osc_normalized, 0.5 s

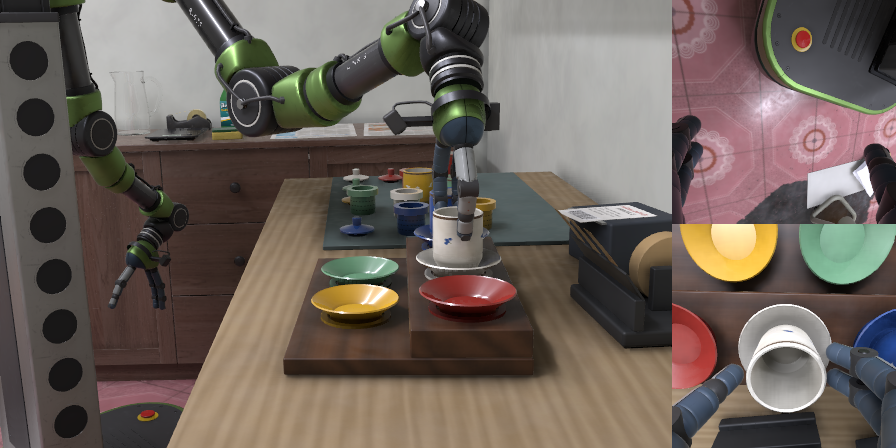R 95 -863 900, 0 0 -100, 62 79 0, 67, tips 0 -42 145, 12 42 147, -12 42 147. L 218 278 485, -28 -10 -95, -93 -23 30, 126, tips 0 75 145, 12 -74 147, -12 -74 147. Base. Camera -596 -1468 1114, 62 75 -23, 76 -65 -3

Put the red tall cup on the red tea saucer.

[0.024, 0.025, 0.140, -0.008, -0.015, 0.014, -0.17, 0.000, 0.000, 0.000, 0.000, 0.000, 0.000, 0.000, 0.000, 0.000, 0.000, 0.000, 0.000, 0.000, 0.000, 0.000, -1.00, 0.000, 0.000, 0.000, 0.000, 0.000, 0.000, 0.000, 0.000, 0.000, 0.000, 0.000, 0.000]
